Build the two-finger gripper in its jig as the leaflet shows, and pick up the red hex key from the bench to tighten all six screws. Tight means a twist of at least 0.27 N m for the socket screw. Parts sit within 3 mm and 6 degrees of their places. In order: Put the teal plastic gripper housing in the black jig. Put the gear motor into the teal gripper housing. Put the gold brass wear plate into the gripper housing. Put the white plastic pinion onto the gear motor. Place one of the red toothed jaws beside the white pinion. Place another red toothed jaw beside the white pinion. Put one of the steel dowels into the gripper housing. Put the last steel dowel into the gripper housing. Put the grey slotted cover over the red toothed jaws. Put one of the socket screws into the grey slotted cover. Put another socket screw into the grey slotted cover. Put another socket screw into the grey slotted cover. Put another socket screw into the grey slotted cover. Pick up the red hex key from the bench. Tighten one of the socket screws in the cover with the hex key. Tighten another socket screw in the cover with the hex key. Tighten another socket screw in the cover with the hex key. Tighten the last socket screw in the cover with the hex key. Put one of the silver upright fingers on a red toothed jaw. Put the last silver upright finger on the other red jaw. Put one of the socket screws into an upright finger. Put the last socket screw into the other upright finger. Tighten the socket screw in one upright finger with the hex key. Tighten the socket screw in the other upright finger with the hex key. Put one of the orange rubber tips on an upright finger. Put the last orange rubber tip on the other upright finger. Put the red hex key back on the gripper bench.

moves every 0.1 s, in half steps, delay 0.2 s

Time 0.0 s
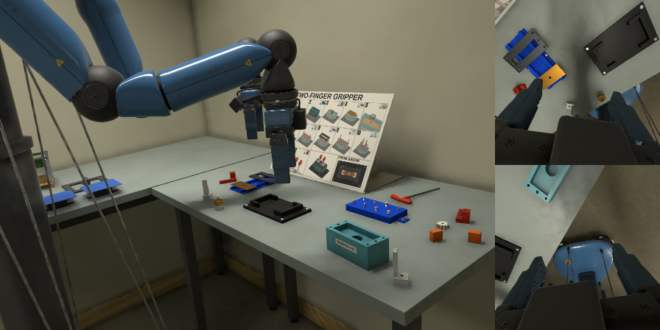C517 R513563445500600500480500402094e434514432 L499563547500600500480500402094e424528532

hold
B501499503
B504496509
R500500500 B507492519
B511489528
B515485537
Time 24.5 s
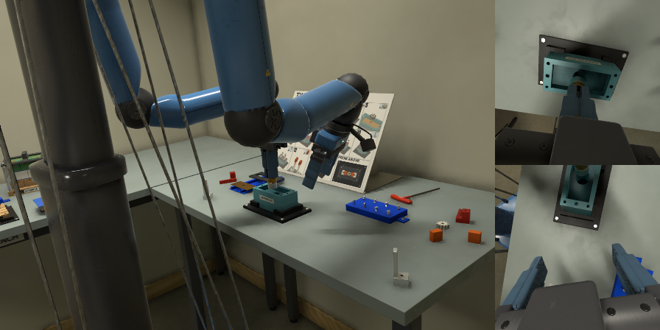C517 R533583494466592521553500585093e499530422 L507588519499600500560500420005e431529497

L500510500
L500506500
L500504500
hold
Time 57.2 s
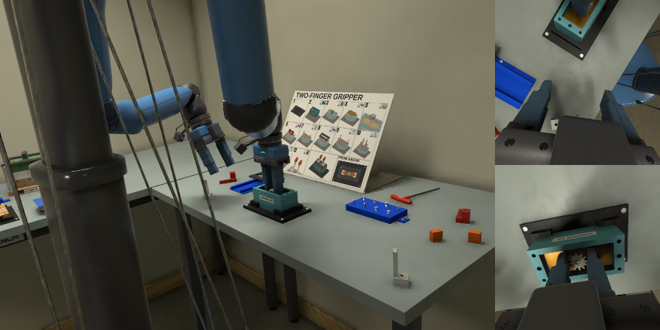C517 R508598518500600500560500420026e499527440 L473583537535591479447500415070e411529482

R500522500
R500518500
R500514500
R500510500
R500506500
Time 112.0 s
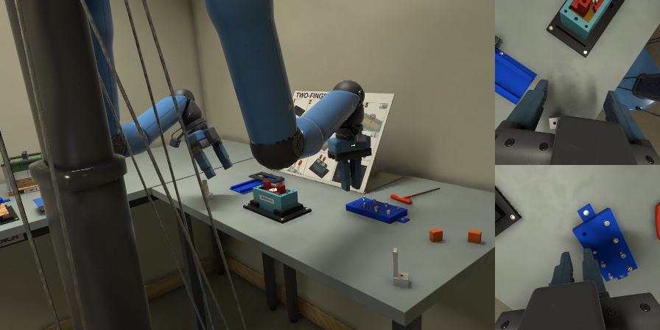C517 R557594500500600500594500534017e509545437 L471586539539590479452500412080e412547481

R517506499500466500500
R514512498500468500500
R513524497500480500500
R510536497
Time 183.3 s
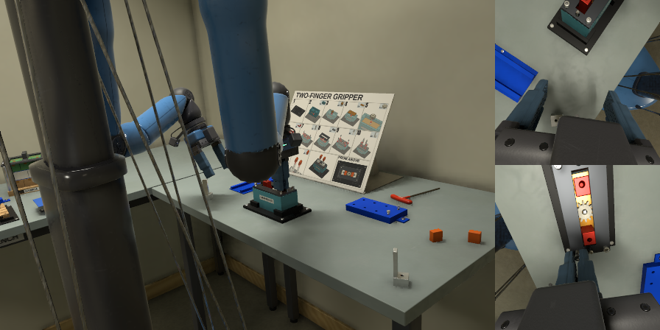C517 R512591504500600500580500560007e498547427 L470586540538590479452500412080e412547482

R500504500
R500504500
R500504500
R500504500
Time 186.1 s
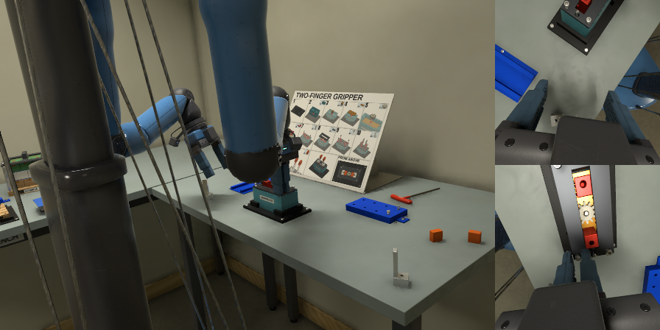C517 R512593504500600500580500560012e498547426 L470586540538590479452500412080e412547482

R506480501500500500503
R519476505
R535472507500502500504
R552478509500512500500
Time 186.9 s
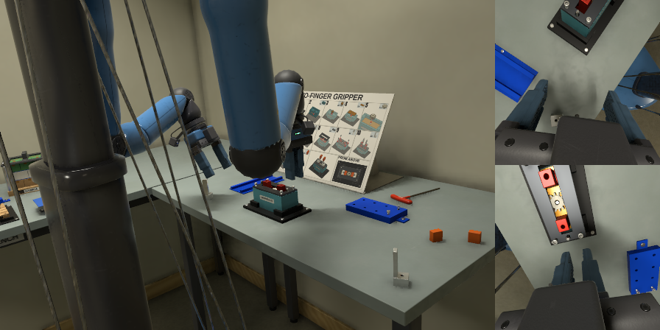C517 R525584506500600500587500549016e501546433 L470586540538590479452500412080e412547482

R559500511499536498500
R557498509499536498500
R560498510500534500504
R560500510500534500500
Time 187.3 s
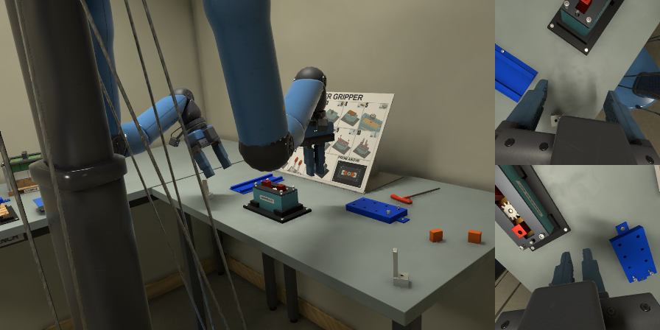C517 R536584508500600500596500527016e505545437 L470586540538590479452500412080e412547482

R559500508502536499500
R557500509502536499497
R557498509499534498500
R559498508499534498500
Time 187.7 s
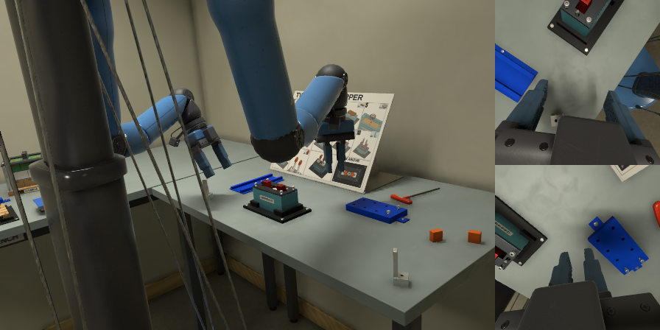C517 R551585510499600500600501497020e512543444 L470586540538590479452500412080e412547482

R559498508500534500500
R559498508500534500500
R560498510502536499500
R559498511502536499500
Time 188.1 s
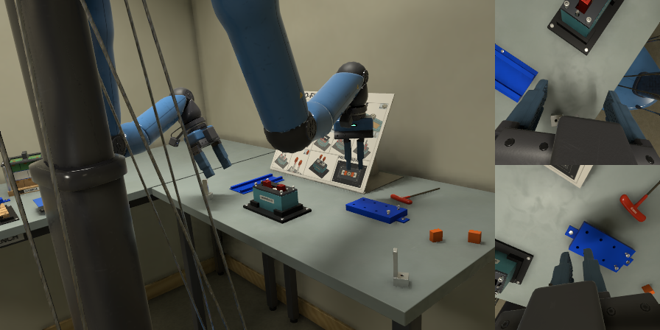C517 R563584512499600499597500474018e517540448 L470586540538590479452500412080e412547482

R557498509500534500500
R559498508499534498500
R560498510499536498505
R559500508502536499500
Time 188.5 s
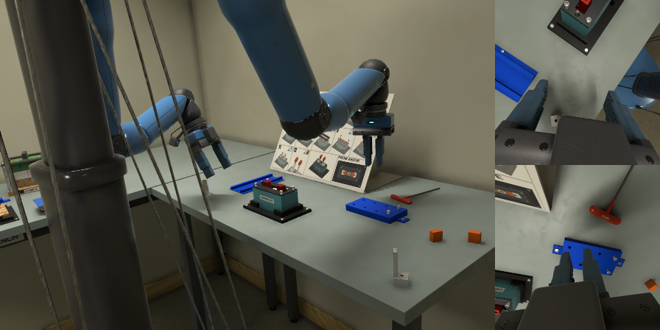C517 R576584514499600500586501449018e525536454 L470586540538590479452500412080e412547482

R557500509502534499500
R559500508500534500500
R557498509500534500500
R550498507502530499500
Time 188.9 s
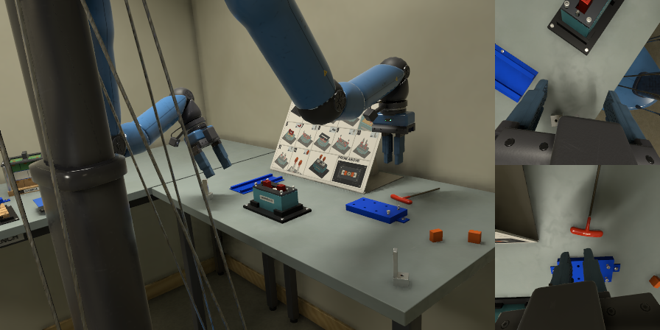C517 R591584517499600500566500425023e537527460 L470586540538590479452500412080e412547482

R542498507502526499500
R532498504500520500500
R521498503500512500503
R511500501500506500500
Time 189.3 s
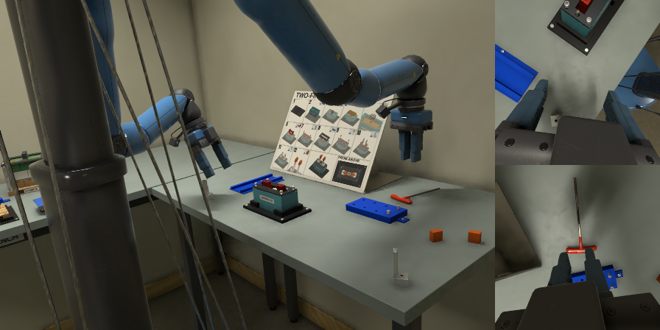C517 R601584518499600500549500413023e543521463 L470586540538590479452500412080e412547482

hold
R500498500500500497494
hold
R497500500500500500500
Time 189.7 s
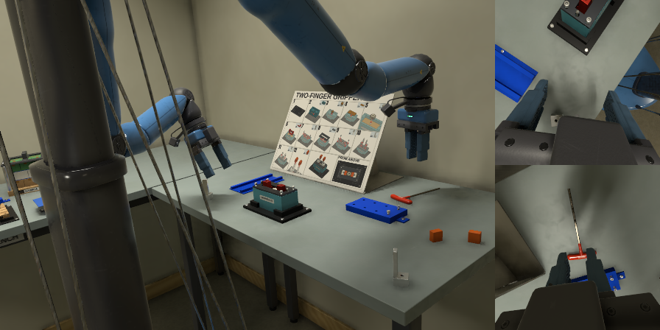C517 R604584518499600500544500410026e545519464 L470586540538590479452500412080e412547482

R500500500500500500504
R500500500
hold
hold
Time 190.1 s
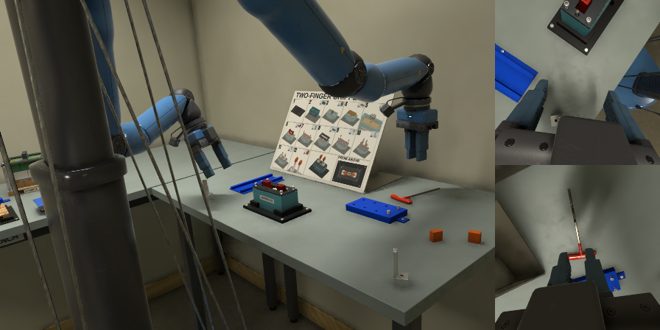C517 R604584518500600500544500410020e545519464 L470586540538590479452500412080e412547482

R500504500 L500504500
R500516500e501516502 L500518500e499518498
R500532500e500534500 L499534498e499536498
R499544498e500542500 L500542500e499542498
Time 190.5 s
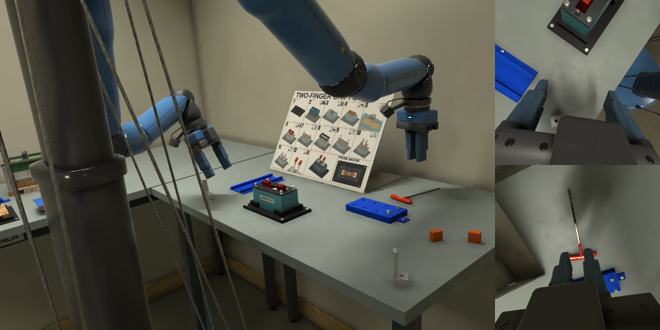C517 R604585519500600500544500410020e545519464 L470587540538590479452500412080e412547482

R500544500e501538502 L501542502e499540498
R500538500e501538502 L500538500e499540498
R500524500e500534500 L499524498e500534500
Re500518500 Le500518500
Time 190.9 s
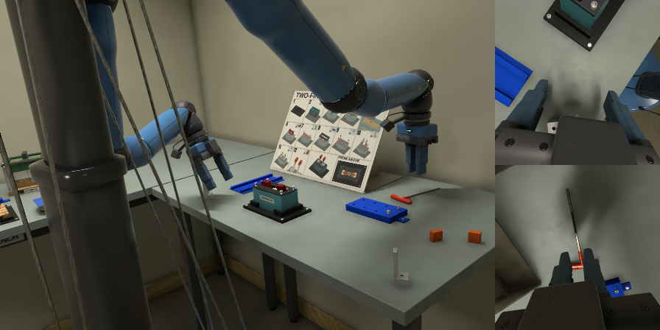C517 R604596519500600500544500410020e545529464 L470598540538590479452500412080e412557482

L500500500
hold
hold
hold
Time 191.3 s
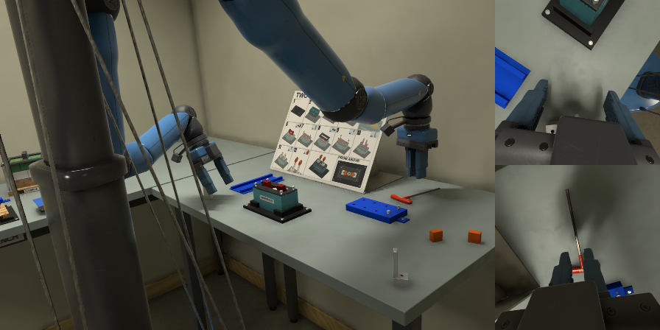C517 R604597519500600500544500410020e545531464 L470598540538590479452500412080e412559482

R500506500
R500512500500500500503
R500520500
R499526498500500500497
R499530498
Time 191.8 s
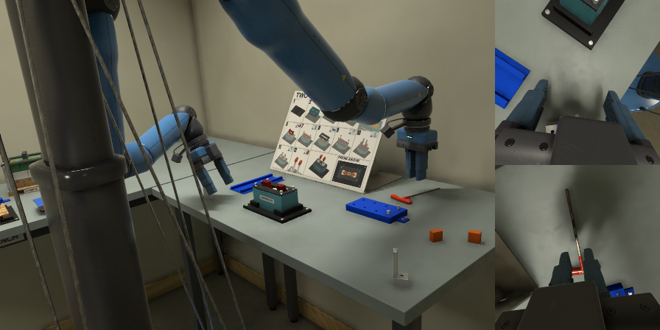C517 R604599519500600500544500410020e545531465 L470599540538590479452500412080e412559482

R500532500
R500528500
R500522500
R500516500
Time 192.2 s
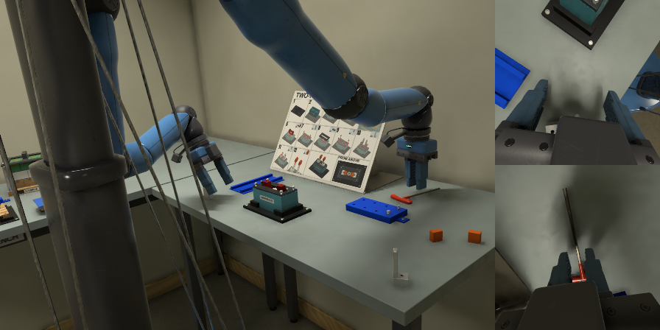C517 R604605518500600500544500410017e546530465 L470599540538590479452500412080e412559482

R500512500
R500508500
R500506500
R500504500
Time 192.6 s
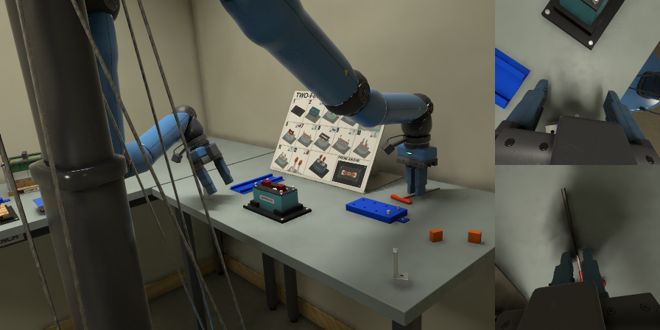C517 R604609518500600500544500410017e547528466 L470599540538590479452500412080e412559482

R500502500
hold
R500500500
hold
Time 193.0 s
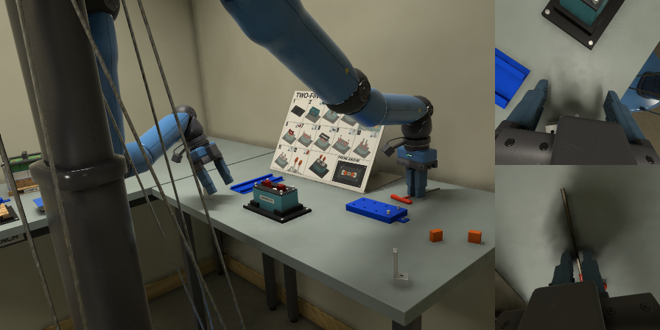C517 R604610518500600500544500410017e547528466 L470599540538590479452500412080e412559482

hold
R500500500500500500493
hold
hold
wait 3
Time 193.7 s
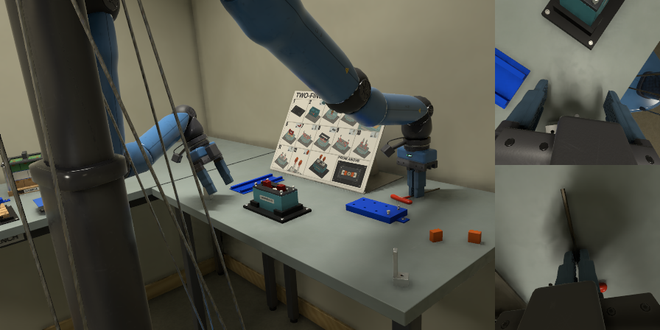C517 R604610518500600500544500410009e548527467 L470599540538590479452500412080e412559482

R500500500500500500491
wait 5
R500498500
R500496500
R500492500
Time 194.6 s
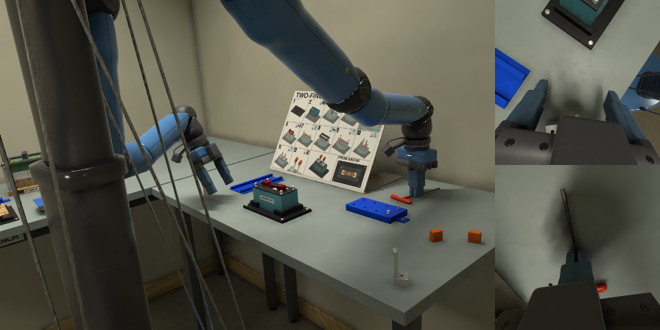C517 R604610518500600500544500410003e548527467 L470599540538590479452500412080e412559482

R499490498
R496486498
R495482497
R491476495
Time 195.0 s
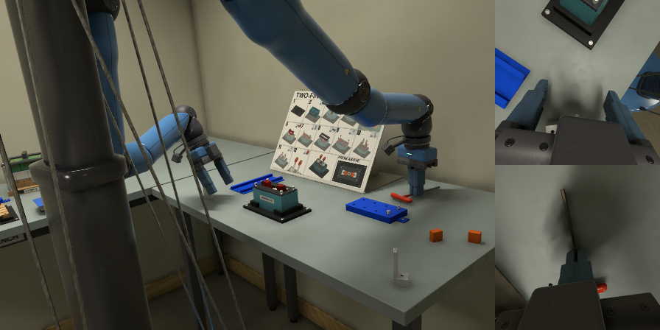C517 R604609518500600500544500410003e547528466 L470599540538590479452500412080e412559482

R488472495
R483472496
R483474496
R488480495
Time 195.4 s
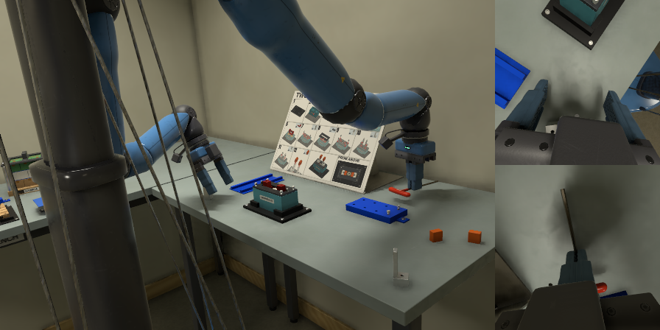C517 R602603517500600500544500410003e543534463 L470599540538590479452500412080e412559482

R491486495
R496492498
hold
hold
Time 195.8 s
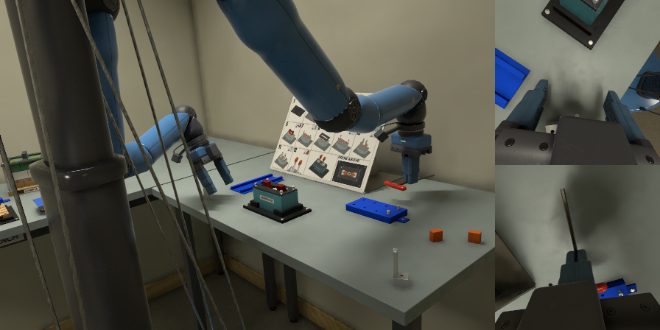C517 R599599517500600500544500410003e541536461 L470599540538590479452500412080e412559482

hold
R500496500 L500496500
R499486498e500486500 L500486500e499488498
R499474498e500472500 L500474500e499472498
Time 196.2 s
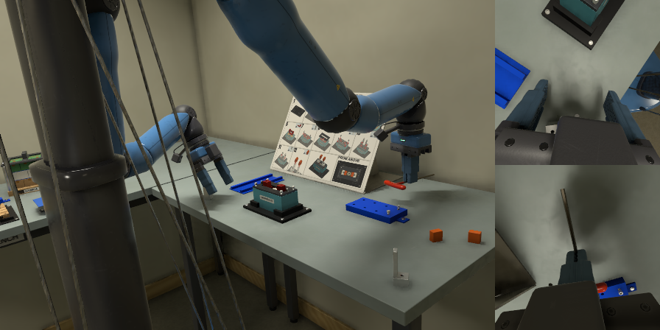C517 R599599517500600500544500410003e541536462 L470598540538590479452500412080e412559482

R500462500e501460502 L499462498e499462498
R500452500e501458502 L499452498e500460500
R500444500e500458500 L500446500e500460500
R500452500e500460500 L500454500e500460500
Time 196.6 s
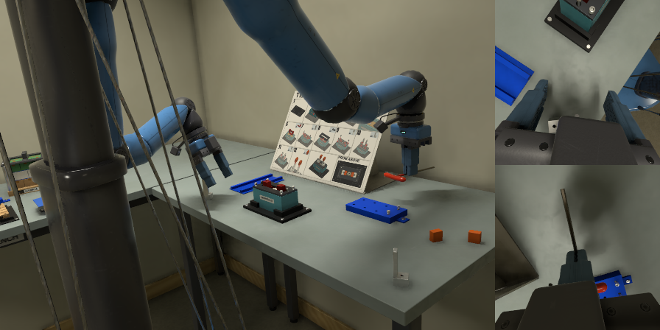C517 R599591517500600500544500410003e541529462 L470590540538590479452500412080e412552482

R499460498e500460500 L500460500e500460500
R499462498e500458500 L500462500e499460498
R500460500e501458502 L500460500e499458498
R500458500e501458502 L500458500e499458498
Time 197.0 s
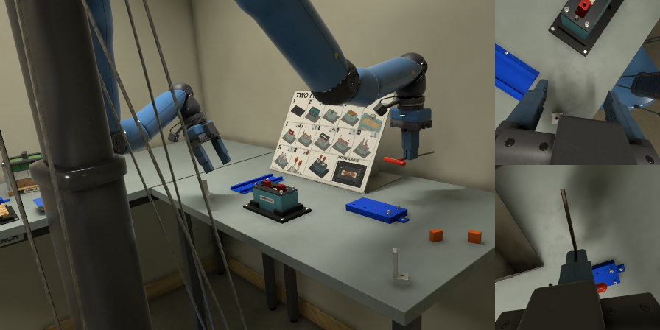C517 R599582517500600500544500410003e541522461 L470581540538590479452500412080e412545482

R500456500e500458500 L500456500e500458500
R499458498e500458500 L500458500e499458498
R499458498e500458500 L500458500e499458498
R500458500e501458502 L499460498e499458498
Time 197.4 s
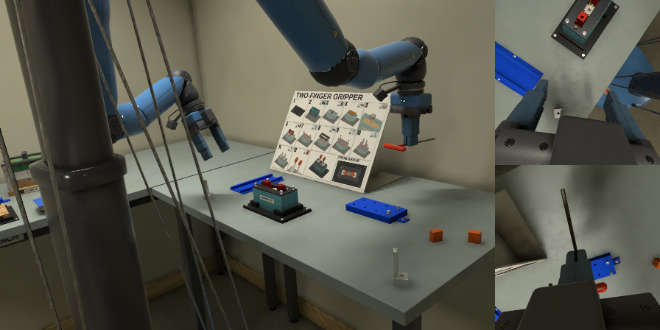C517 R599571517500600500544500410003e541510461 L471571540538590479452500412080e412533482

R500466500e501458502 L500466500e497460497
R500478500e501466502 L500478500e497466497
hold
hold
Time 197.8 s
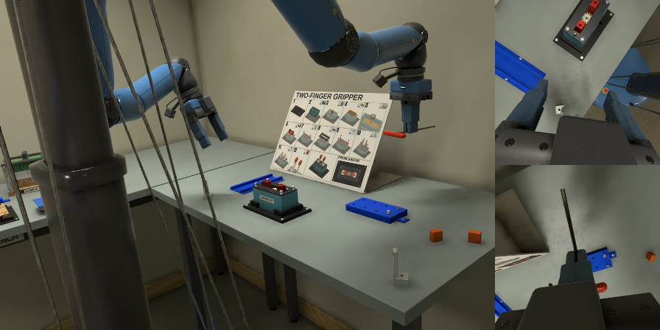C517 R599564516500600500544500410003e541503461 L471564540538590479452500412080e412526482

hold
hold
R499498498501500502500
R495498497501502504500 L502498499500498500500
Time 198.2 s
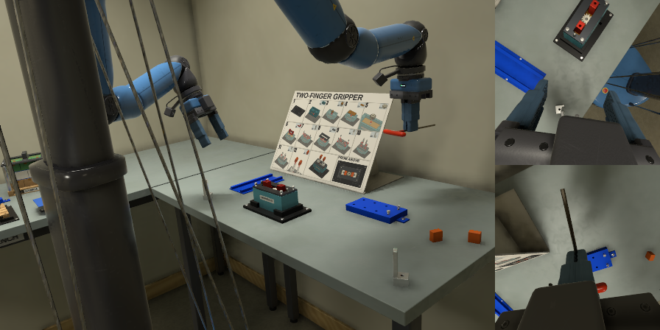C517 R599564517500600500544500410003e541501461 L470564540538590479452500412080e412524482

R489500496502506506500 L505498496501496502503
R483502496505510512500 L509498492500496503500
R479504494507512515500 L514498491500494503497
R475504489508516519500 L517498489501492504500
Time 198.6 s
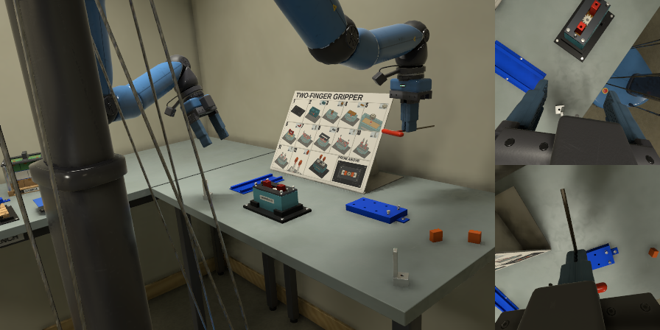C517 R598564516496600502541503409003e541502461 L471563539538590480453500412080e412524482

R471506487509518521500 L520498486501492504493
R470506489508518522500 L520498486501492504500
R470506489509518524500 L520496486501492504500
R471504490511518522500 L520496486501492504500
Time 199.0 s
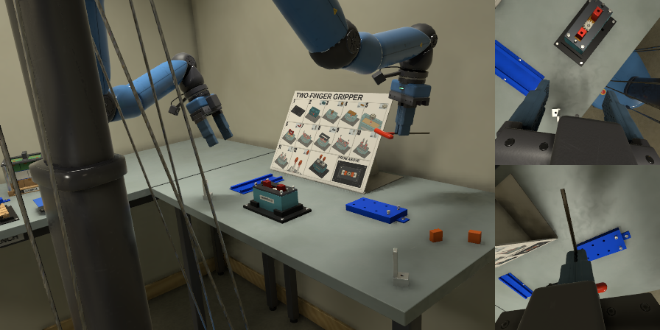C517 R591566514481598510526515405003e541504456 L476563537536592483459499409076e410524482

R471504490511520522500 L520498486499490506497
R470504489509520524500 L520498486499490506507
R471502490508518522500 L520496486501492504500
R471504490509518521500 L518496487502492506500
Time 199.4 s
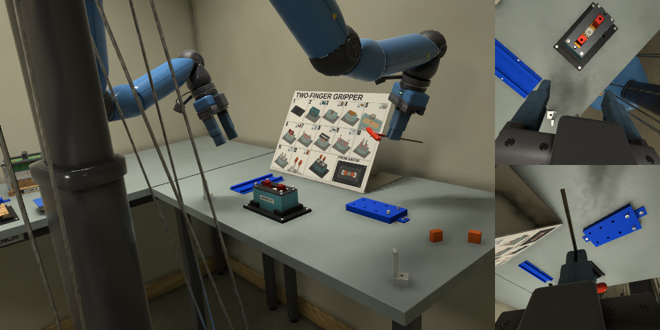C517 R585567511466592522508526404003e540507451 L480563533533593485466497406073e409524483

R471504490511518522500 L520498486501492504500
R471504490511518522500 L520498486501492504500
R472502492511518522500 L520498486499492506497
R474504491509520524500 L521498488499490506507
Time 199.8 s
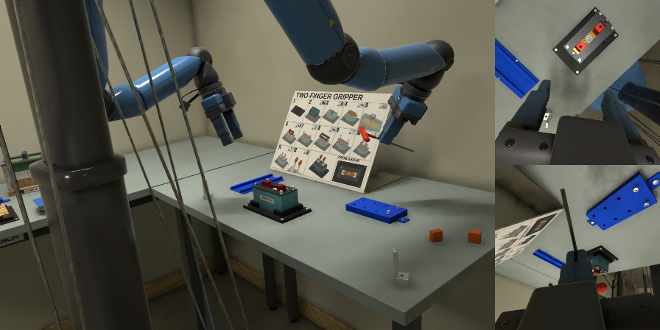C517 R579568510457584532492532406003e538510447 L484562531530595488471497404073e409524485

R474504491509520524500 L520498486501490504505
R473504489509518521500 L518498487501492504500
R473502489509518521500 L518496487499492506500
R472502492509518524500 L520496486499492506500
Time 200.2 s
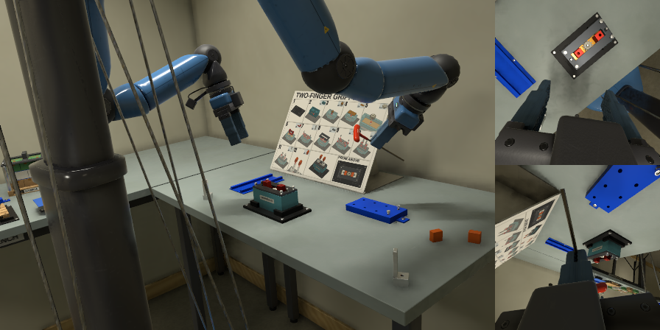C517 R573569508449573545472536411003e535513442 L489562528527596491478497402072e410525487

R472502492509518524500 L520496486501492504506
R474502491511518522500 L520498486502492506500
R475502489511520522500 L520498486501492504500
R475502489509520521500 L520498486499490506500
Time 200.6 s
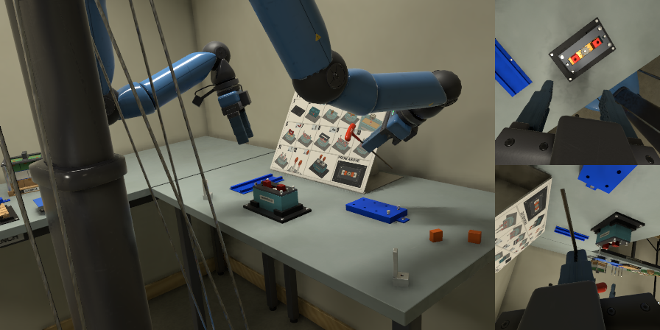C517 R566570505445558559452535420003e529518435 L494562525523597493486497401066e413525490

R477502491509518521500 L520498486499490506500
R475502492511518522500 L520496486501492504500
R474502491509518524500 L518496487501492504496
R475502489509520524500 L518498487499492506500
